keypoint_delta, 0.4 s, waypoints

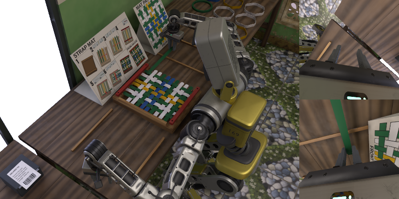R 131 1153 1391, 0 100 0, -83 0 56, 18. L -178 1100 544, 0 100 0, -99 0 11, 50. Base. Camera 1206, 0 76 65, 100 0 0

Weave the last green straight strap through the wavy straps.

R494500493496500502503500497 B500500500
